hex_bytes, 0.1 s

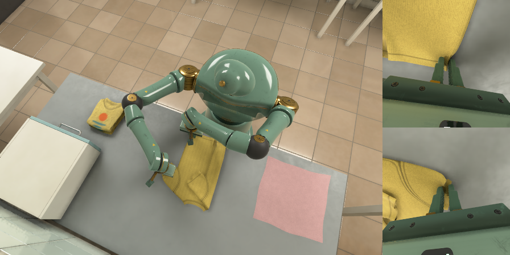R -145 1046 210, 1 100 0, -95 1 32, 12. L -13 1045 400, 1 100 1, -95 1 31, 11. Base. Camera 1060, -2 92 39, 100 2 0

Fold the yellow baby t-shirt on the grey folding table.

80B7F08007FD80780FEB08097F880A800800800EC7800800800
